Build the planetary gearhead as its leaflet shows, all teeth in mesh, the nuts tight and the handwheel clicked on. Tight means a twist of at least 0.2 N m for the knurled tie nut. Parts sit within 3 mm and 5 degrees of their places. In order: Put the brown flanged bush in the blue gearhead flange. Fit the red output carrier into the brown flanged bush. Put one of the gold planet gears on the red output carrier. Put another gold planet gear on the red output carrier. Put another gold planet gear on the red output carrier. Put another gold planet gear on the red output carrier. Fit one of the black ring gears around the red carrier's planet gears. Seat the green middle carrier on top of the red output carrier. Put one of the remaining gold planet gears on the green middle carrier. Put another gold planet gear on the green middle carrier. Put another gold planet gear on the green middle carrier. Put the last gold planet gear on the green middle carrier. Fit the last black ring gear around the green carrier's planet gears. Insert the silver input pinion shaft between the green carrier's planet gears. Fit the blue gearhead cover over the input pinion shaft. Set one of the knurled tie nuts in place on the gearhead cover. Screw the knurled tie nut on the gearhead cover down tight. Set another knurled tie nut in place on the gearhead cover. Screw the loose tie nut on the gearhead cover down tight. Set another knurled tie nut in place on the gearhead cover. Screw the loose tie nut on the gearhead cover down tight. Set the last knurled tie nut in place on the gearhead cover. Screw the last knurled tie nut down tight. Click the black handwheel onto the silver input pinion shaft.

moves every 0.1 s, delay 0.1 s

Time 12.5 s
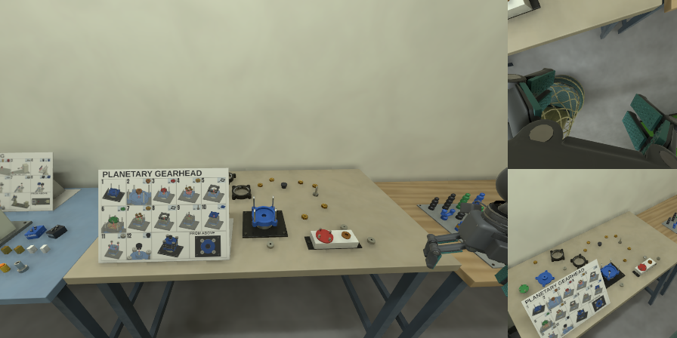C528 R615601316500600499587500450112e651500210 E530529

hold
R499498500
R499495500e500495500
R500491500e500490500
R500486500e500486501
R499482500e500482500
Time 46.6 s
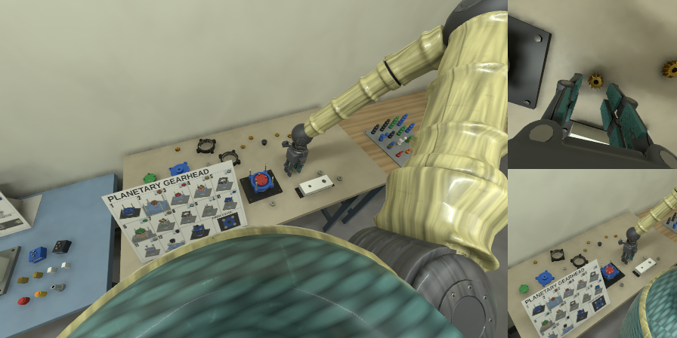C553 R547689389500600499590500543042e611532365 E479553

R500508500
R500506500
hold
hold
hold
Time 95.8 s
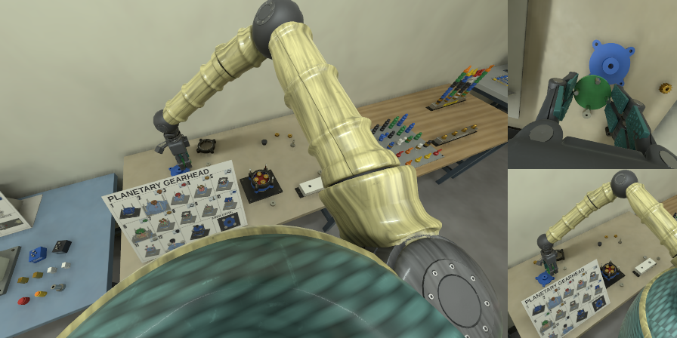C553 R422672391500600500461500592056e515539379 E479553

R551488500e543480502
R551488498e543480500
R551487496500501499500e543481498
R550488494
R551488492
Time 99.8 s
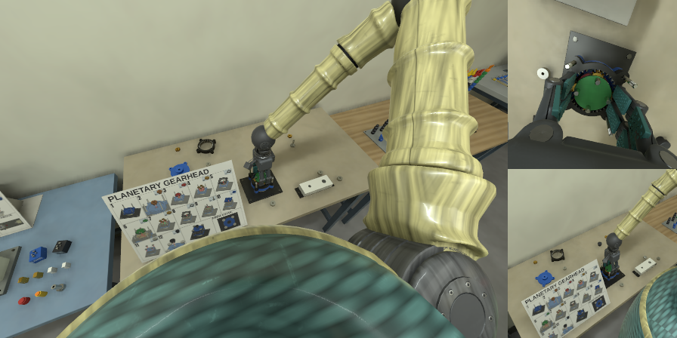C553 R508675372500600499464501593066e583523374 E479553

R500498500
R500490500
R500481500
R501475502
R502474508e516487488
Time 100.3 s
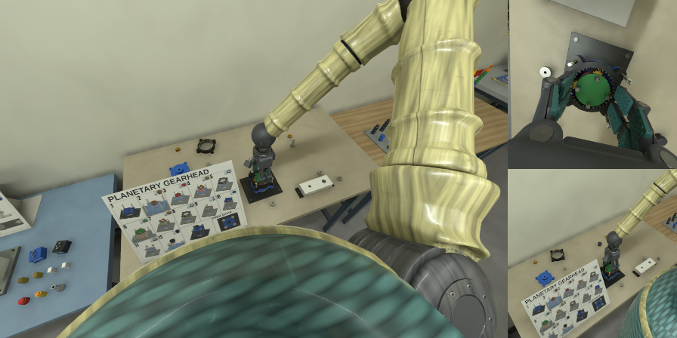C553 R508671371500600499464501593066e584520372 E479553

R507480522500501500500e520494489
R512488536500503500476e519502493
R515496546500504500500e518508497
R517502551500504499500e515511500
R517506552501504499500e510516503
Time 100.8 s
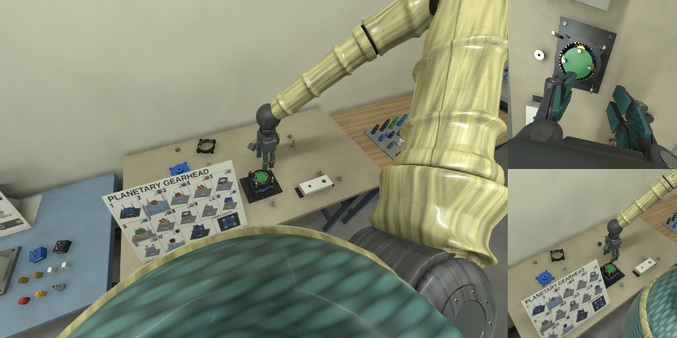C553 R513662386500600499468501595053e594518367 E479553

R516509551501504500500
R516512551501504500500
R516515550501504500500
R516517550501504499500e499523510
R516517550501504499500
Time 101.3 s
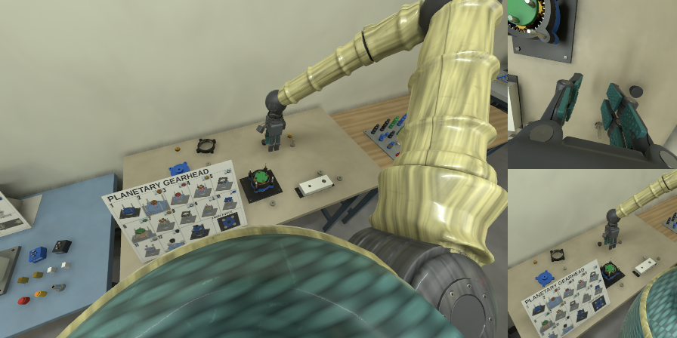C553 R522668414500600498475502597042e597528370 E479553

R516517549501505500500
R516516550501505500500
R516516550502504500500e493527511
R515516549502504500500e491528511
R515516544501504500500e489526510
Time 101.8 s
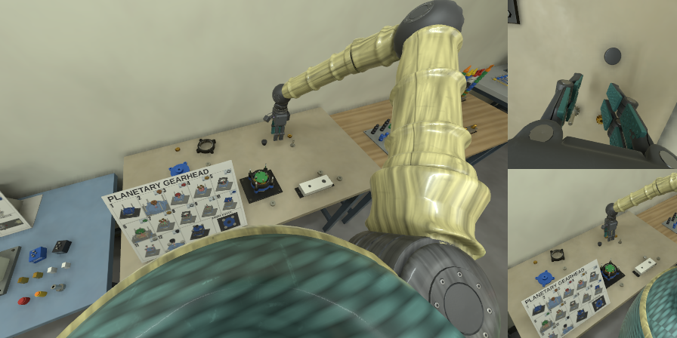C553 R531677442501600498483502599042e595542376 E479553

R512513539501503499500e488524509
R508509528502502499500
R505505517502502500500
R501501507501501500500
hold
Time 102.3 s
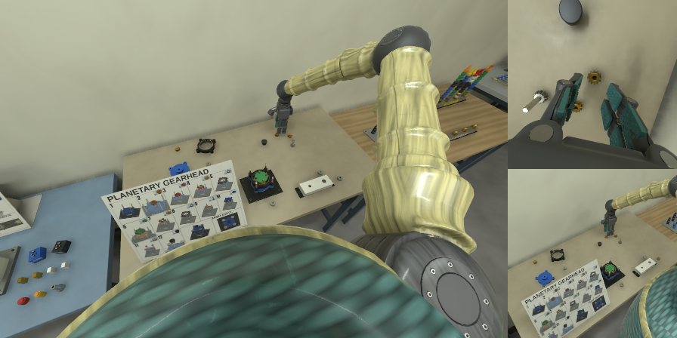C553 R538684460501600499489502599042e590553380 E479553

hold
hold
hold
R499506497501498500500
R499513496501496500500
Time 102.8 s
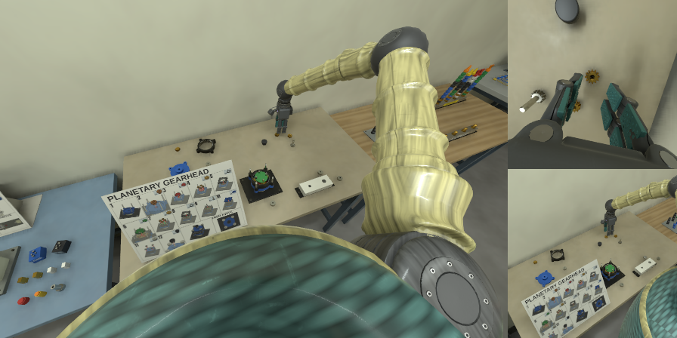C553 R538684461501600499489501599042e589553380 E479553

R499517496500496500500
R499515498500497500500
R500512499
R500507499
R499503499
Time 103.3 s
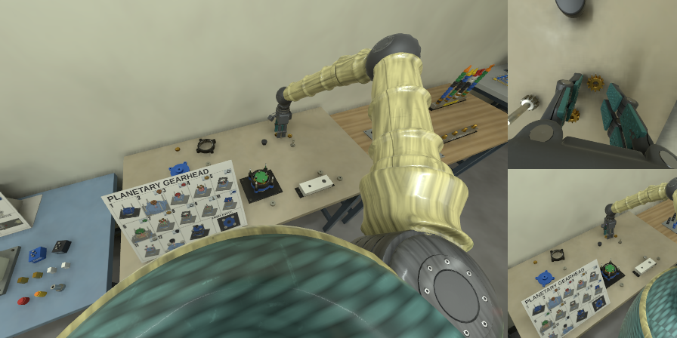C553 R538691459501600499483501599042e588558381 E479553

hold
hold
R500499499500500500460
R500499499500500500460
R500499500500500500461
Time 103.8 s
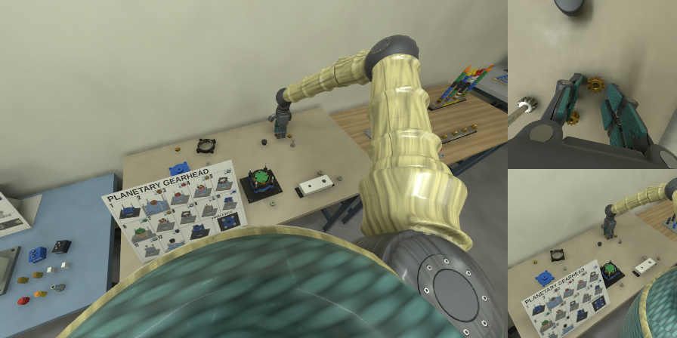C553 R538692459501600499483501599039e588558382 E479553

R499500500
hold
hold
hold
R500492499
R499484497
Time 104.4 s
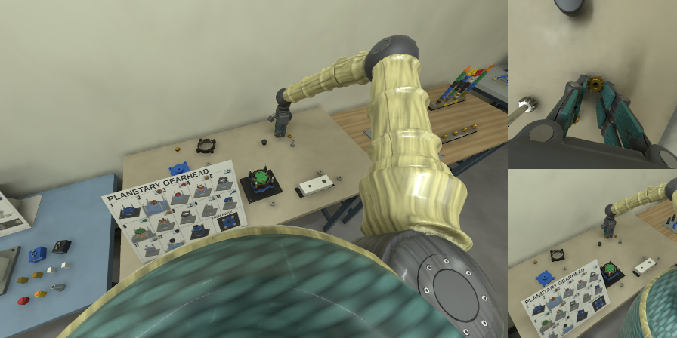C553 R537692459501600500483501599026e588558382 E479553

R496478487500499500500
R494476475500498500500e516478491
R491477464500498500500
R489480456499497500500
R488482453499497500500
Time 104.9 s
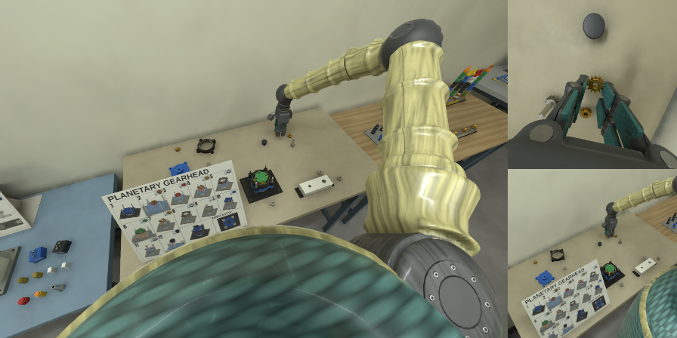C553 R535682450501600500481500598026e594548378 E479553

R488482452499497500500e512475488
R488482451499497500500e512477488
R489482451499497500500e508478489
R488482452498497500500e507478489
R487483452498496499500e507480489
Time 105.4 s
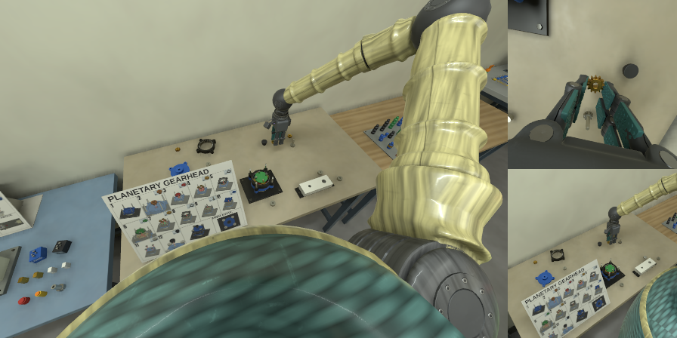C553 R529672424500600501475499597026e600533371 E479553

R487483452499496499500
R488483451499497500500
R488485451499497500500e501482491
R488489451499497500500e499485493
R488494452499497500500e495487496
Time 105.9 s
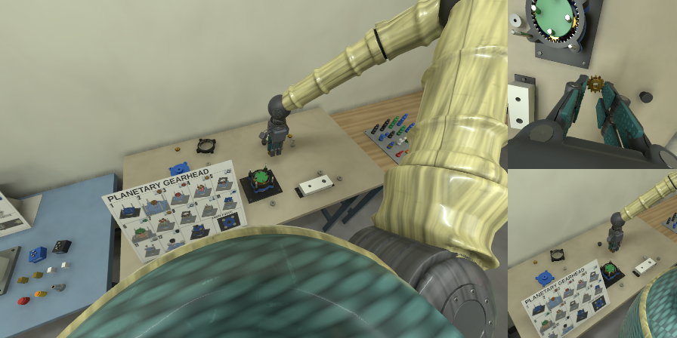C553 R522663397501600500469500595026e602521365 E479553

R489498455499497500500e492490499
R491506465e489498504
R493512475499499500500e489503507
R497515487499499500500e491507507
R499514496e494508506
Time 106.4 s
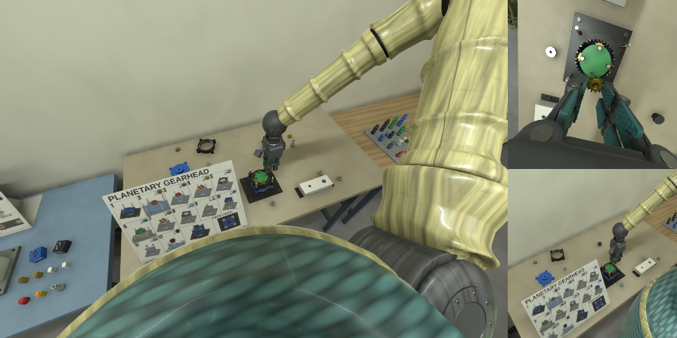C553 R517664376501600499465501594026e597518366 E479553

R500508499
hold
hold
R499499500
hold
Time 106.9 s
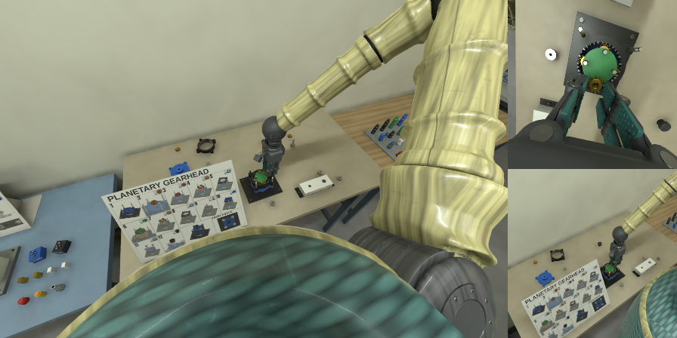C553 R517668375501600499465501593026e595519367 E479553

hold
hold
R499500501
hold
hold
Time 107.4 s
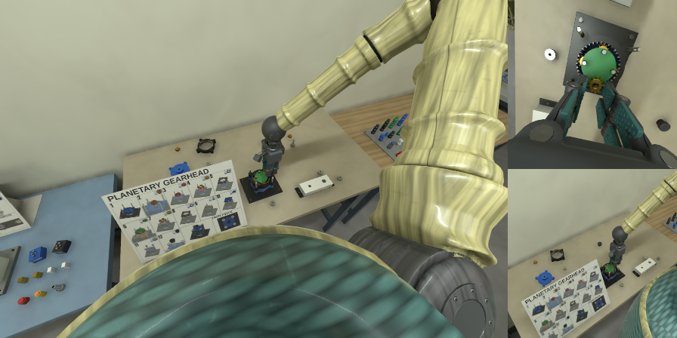C553 R517668375501600499465501594026e595519368 E479553

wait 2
R500500499
R501501499
R501502499
R500503499
R499504499
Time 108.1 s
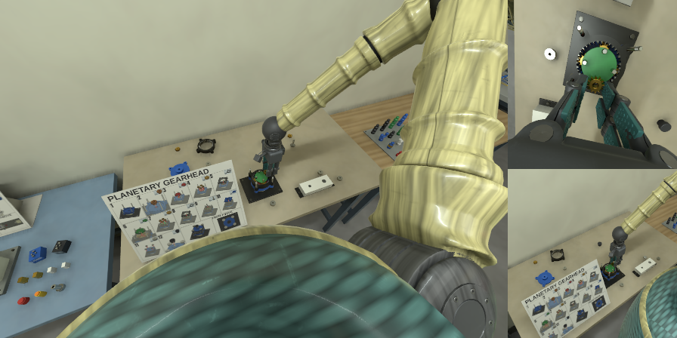C553 R518669375501600499465501593026e595520368 E479553

R499504500
R500504500
R500504499
R500504499
R499504500500499500500
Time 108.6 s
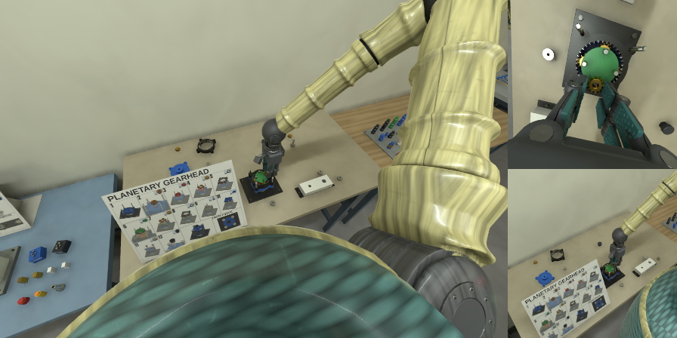C553 R517671375501600499465501594026e594521369 E479553

R499503500
hold
hold
R500500499500500500510
R500500499500500500507
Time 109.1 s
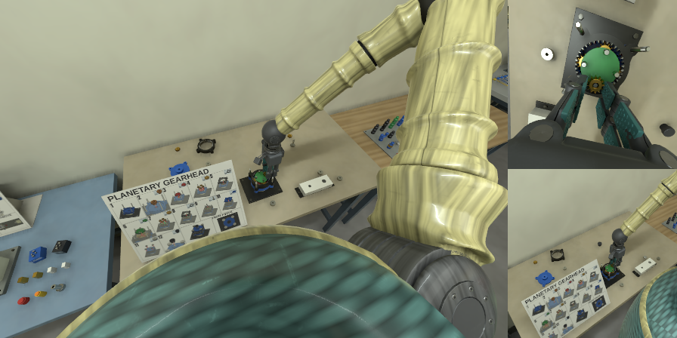C553 R517672375501600499464501593026e593522369 E479553

hold
hold
R499495500
R499487500e506493495
R500480502e511490491
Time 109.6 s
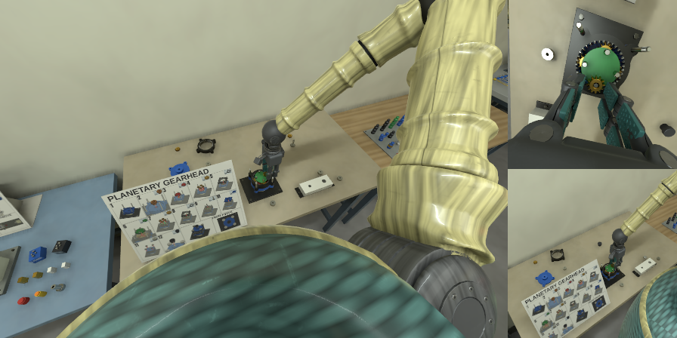C553 R517672375501600499464501593033e593521369 E479553

R502477505e512488489
R506480515500501500500e514492489
R511488529500502500500e515499492
R516497540500503499509e515507496
R518503546500504499500e512512500
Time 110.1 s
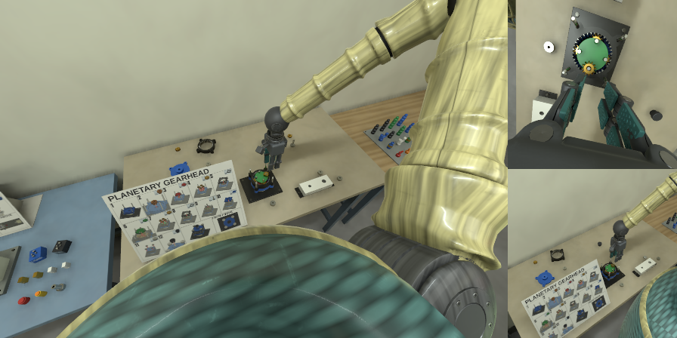C553 R520662382500600499465501594033e601517364 E479553

R518507547500504500500e509514503
R518509547501503500500e505516505
R517510547501503500500e504517506
R518511547501504500500e502518507
R519512548501504500500e501518507
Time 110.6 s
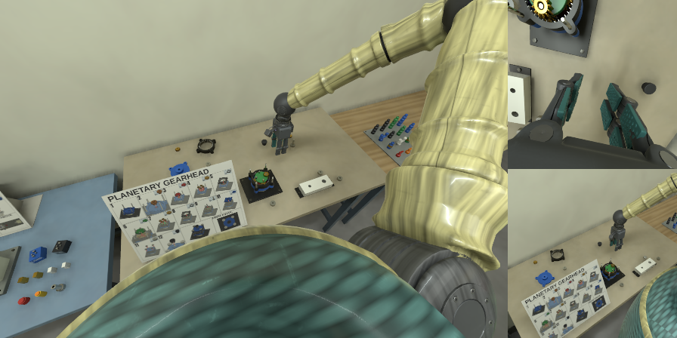C553 R530666408501600499471502596042e606526365 E479553

R518512547501503500500e498519508
R517512546501503499500e496519509
R517511546501504499500e495520510
R517512546501504500500
R518513547501503500500
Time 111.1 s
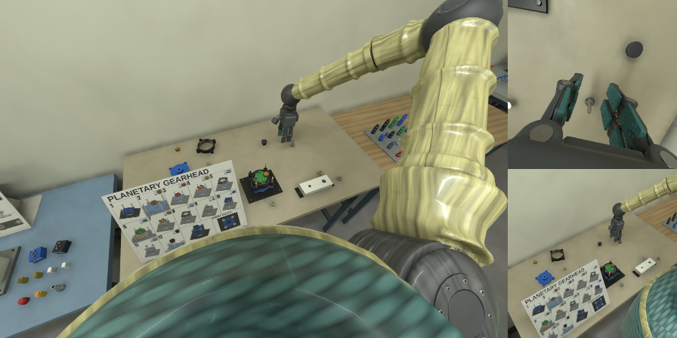C553 R540673434501600498478502598042e605537370 E479553

R517515543501503500500
R513518536502503500500
R509517526502502500500
R505513515
R502508507501501499500
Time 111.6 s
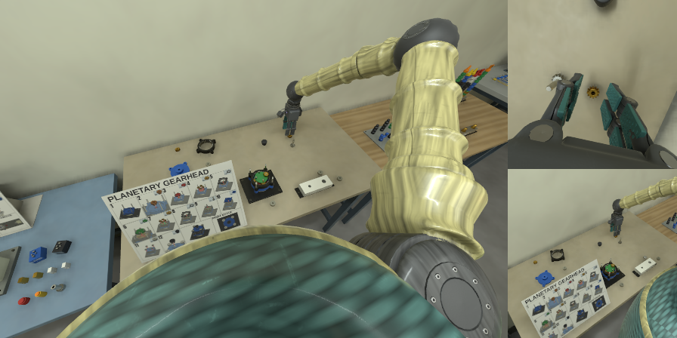C553 R548682455500600498484502599042e599549376 E479553

hold
hold
hold
hold
hold
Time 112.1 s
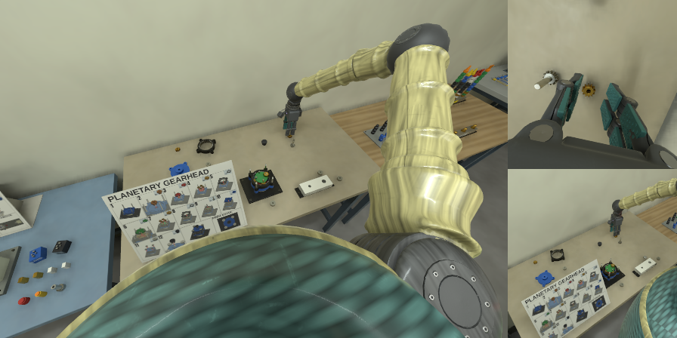C553 R549684457501600499484501599042e597551377 E479553

R499499499
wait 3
R499506497500499500500e503507500
R498513495500497501500e502510501
R499517496500497500500e498509502
R499515498500497500500
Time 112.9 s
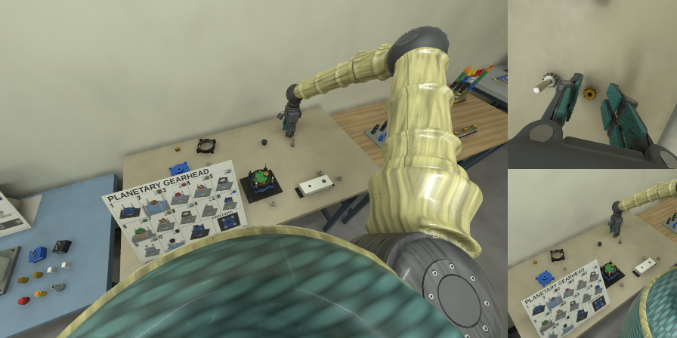C553 R549686456501600499482501598042e598553377 E479553

R499512499
R499508499
hold
hold
R500499499501500500460
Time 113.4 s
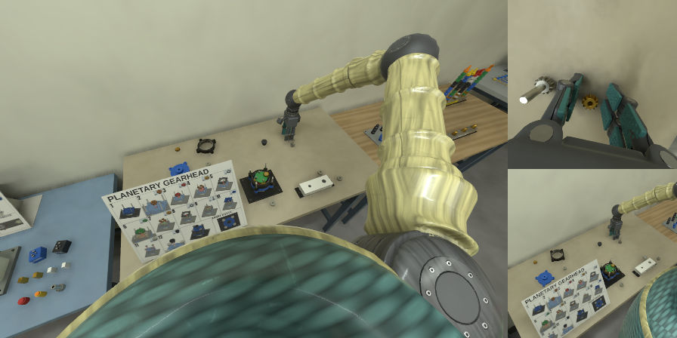C553 R548692455501600499480501598042e596556378 E479553

R500500499501500500460
R499499500500500500461
R499499500
hold
hold
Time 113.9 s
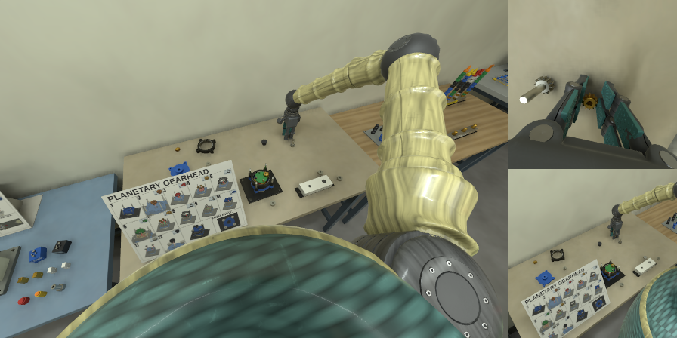C553 R548692455501600499480501598026e597556378 E479553

hold
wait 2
R499491499
R499480498
R495470491
R490465482500499500500e512475490
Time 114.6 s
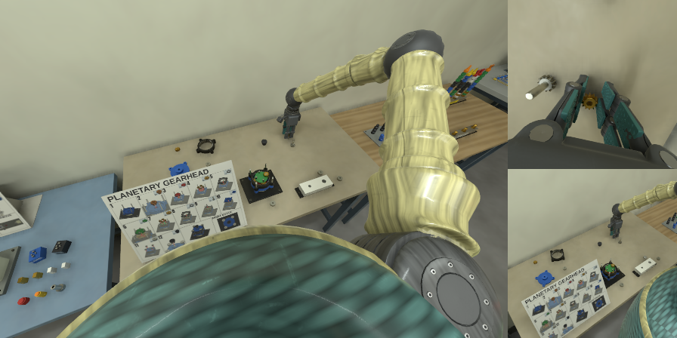C553 R548689455500600500480500598026e598553377 E479553

R483468472e511473489
R479474463499498500500e507473490
R476481458e503476492
R473485455499498500500e500477493
R474487454499498500500e497478494
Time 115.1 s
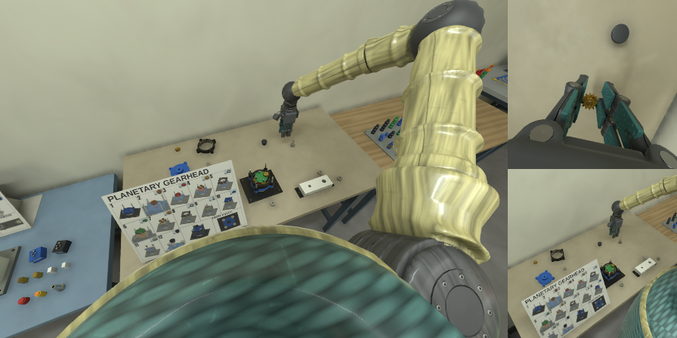C553 R539673439500600500477500597026e602538372 E479553

R473486454499498500500e496479494
R474486455499498500500e495481495
R473487454499498500500e492481496
R473488454499498500500e489481497
R473488454499498500500e488482497
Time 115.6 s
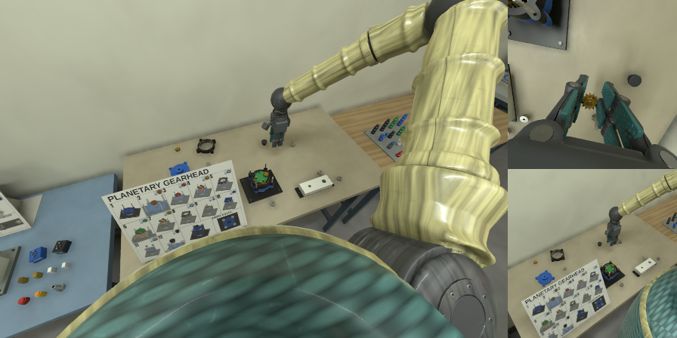C553 R525666415500600500474500597026e600526368 E479553

R474489454499498500500e486483498
R474492454e481485500
R473495454499498500500e479486501
R473497454e476487502
R474499454499498500500e473489504
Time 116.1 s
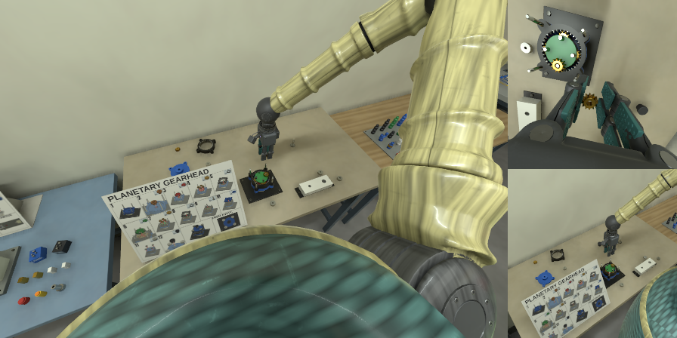C553 R511661390501600500470500596026e590516368 E479553

R475502456500498500500e471491505
R479508465e472498507
R485512476499499500500
R492514487
R498514495
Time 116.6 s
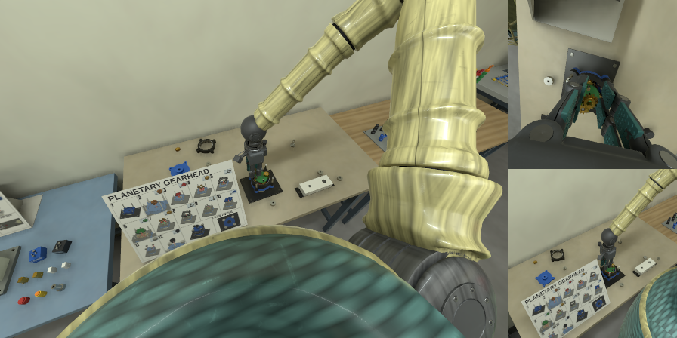C553 R499664369501600500468501595026e575513371 E479553

R500508499
R500502500
hold
hold
hold
hold
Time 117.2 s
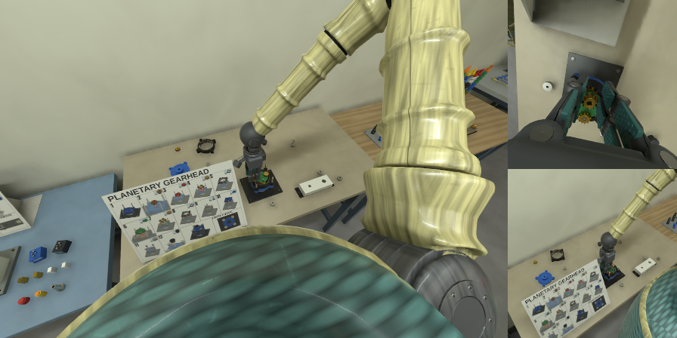C553 R499668368501600499468501595026e572515373 E479553

hold
R500500500
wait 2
R500499500
hold
R500500500500499500500
R500502500500497500500
R500504499500497500500
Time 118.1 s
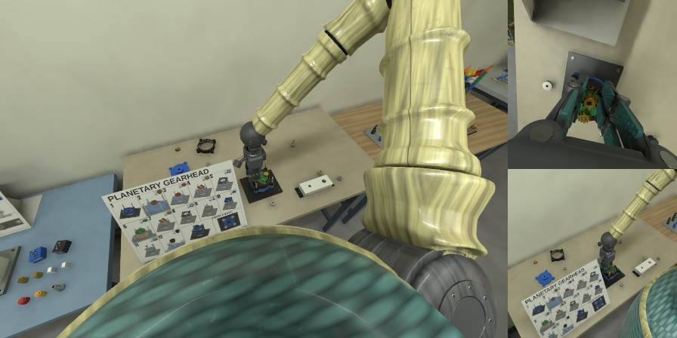C553 R499668368501600499466501594026e572515373 E479553

R500505499
R500505500
R499505500
R499505499500499500500e500506503
R500505500
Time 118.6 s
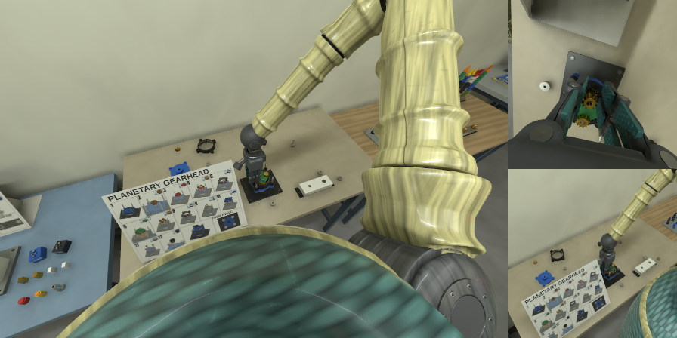C553 R499671368501600499464501593026e571517374 E479553

R500504500
hold
hold
R500500499500500500510
R500500500500500500507
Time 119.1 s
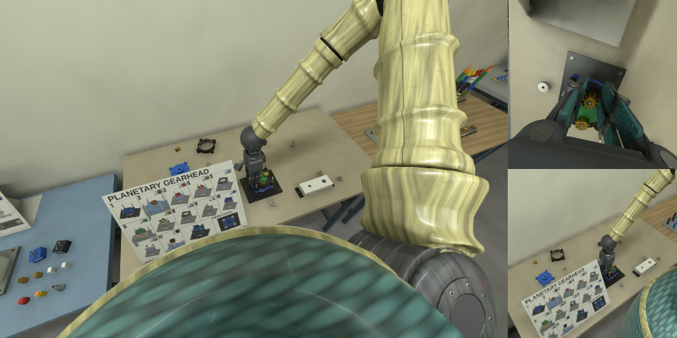C553 R499672368501600499464501593026e571519375 E479553

R500500500
hold
R500498499
R500491500
R499484501
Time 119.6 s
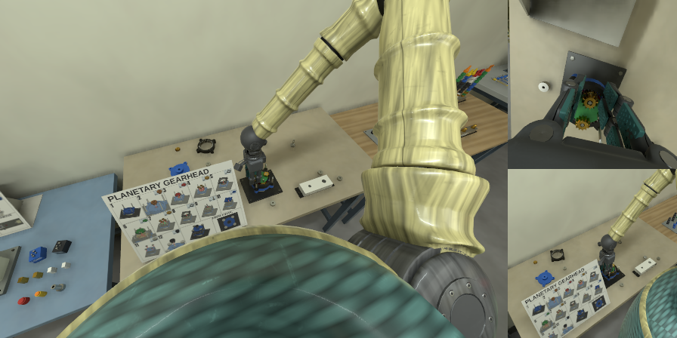C553 R499672368501600499464501593033e571518374 E479553

R497478503
R493478508500502500500e508489493
R485484520500506500500e500496498
R478492531500510500509e490503504
R471499537500513500500e481509508
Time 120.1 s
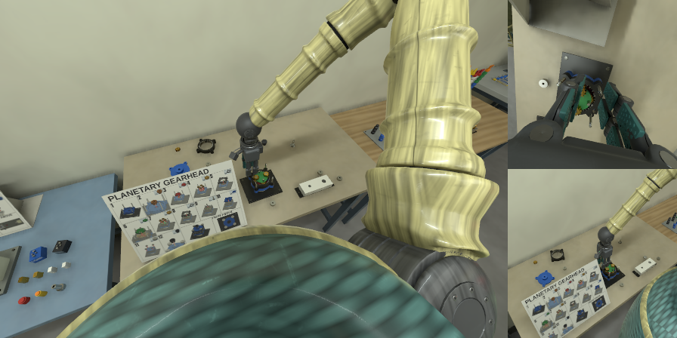C553 R494662375500600499469501595033e573513372 E479553

R467503539500514500500e475512510
R466506537500514500500e472515511
R464507537501514500500e469517512
R463509535501515500500e467518511
R461510534501515500500e465518510
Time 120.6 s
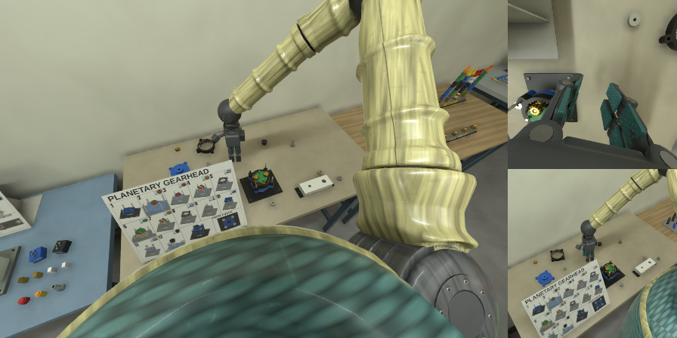C553 R476665395501600499496501600042e560520377 E479553

R460511531501514501500
R459511529501514501500
R457510527501514500500
R455510526501514500500e460522504
R454511523501514500500e461524503
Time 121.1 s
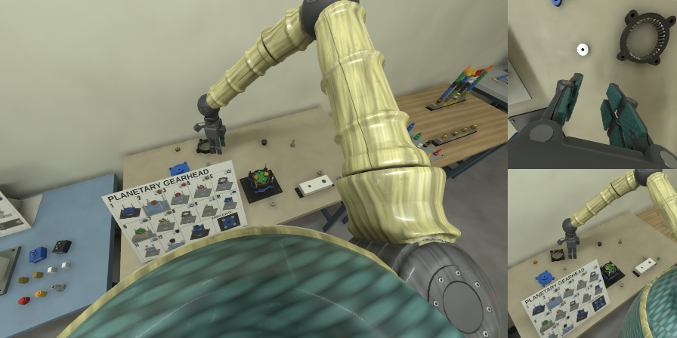C553 R454671412501600498523501597042e539531381 E479553

R454511521501514501500e460524501
R454511519501514501500e458522498
R452511517501514500500e457525496
R451510514502514500500e457527495
R451511512502514500500
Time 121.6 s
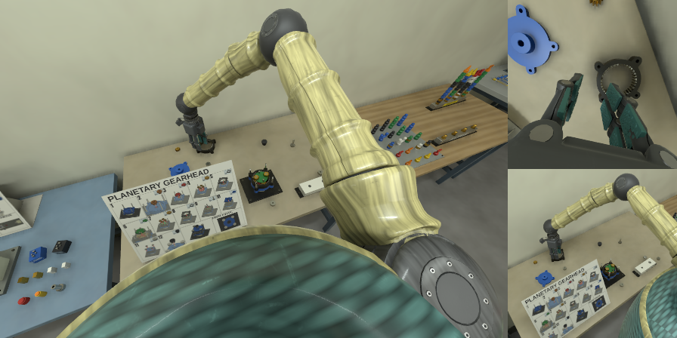C553 R428676423501600498548501588042e517545382 E479553

R451510510501514501500
R451510508501514501500
R455510506501513500500
R462509504501511500500
R473506502502508501500
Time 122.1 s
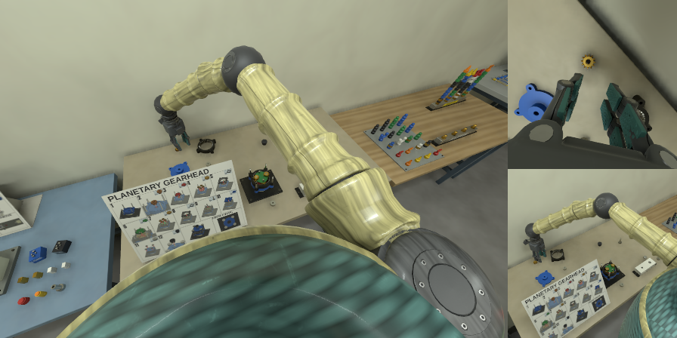C553 R403682427501600498569501573042e493562376 E479553

R484503501502505501500
R492500501
hold
R500501500500500500500
hold
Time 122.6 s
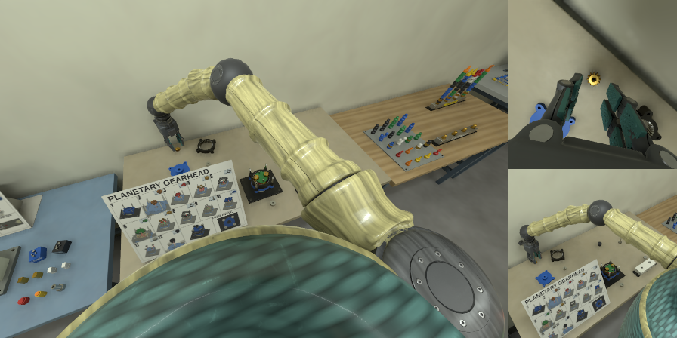C553 R396683428501600500573500568042e485567372 E479553

R500501499
R501507499
R501514498e502511501
R501517498
R500516499500499500500
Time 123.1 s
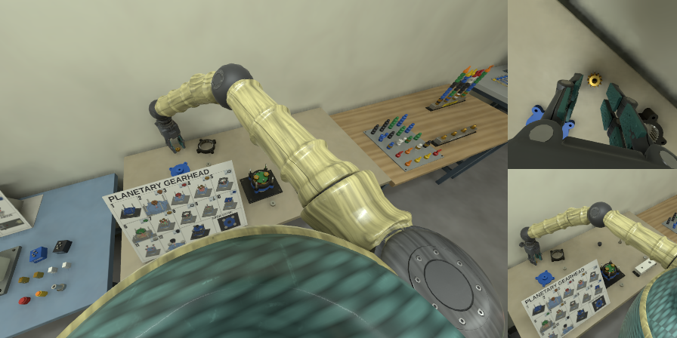C553 R397688427501600499573500568042e486571372 E479553

R500514499
R500508499
hold
R500501499
R500500500
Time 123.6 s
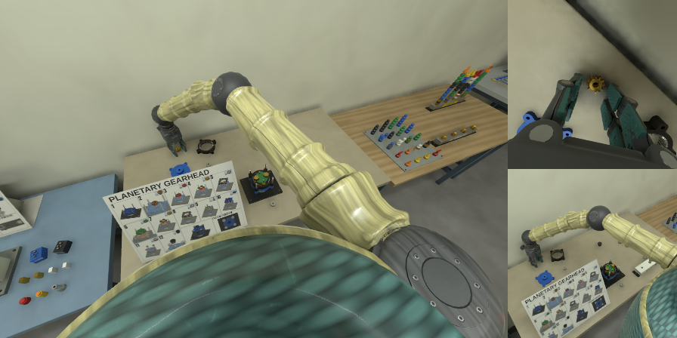C553 R397694427501600499573500569042e485576372 E479553

R500500500500500500460
R500500500500500500460
R500500500500500500460
R500499500500500500470
hold
hold
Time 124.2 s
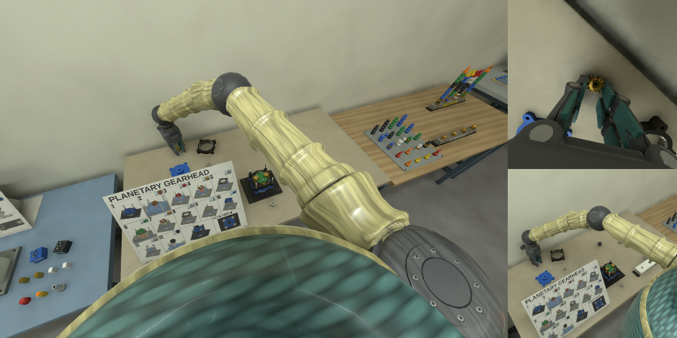C553 R397694427501600499573500569026e485576372 E479553

R500500499
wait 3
R501491500
R503483499
R515478495500502500500
R529479490500503500500
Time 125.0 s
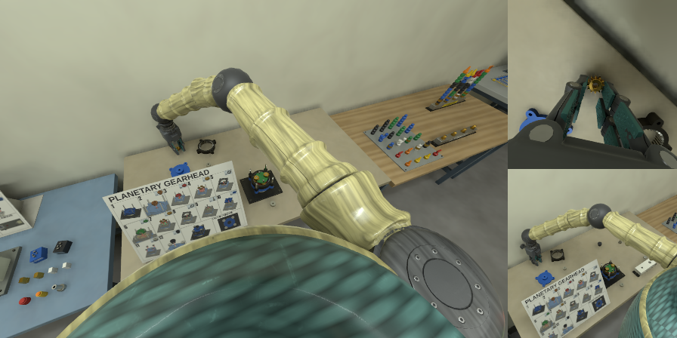C553 R398690427501600500573500569026e486572372 E479553

R541481488500503500500
R548484484499504500500e540457512
R550486481499505500500e541460510
R550487481499505499500
R550487480499505499500
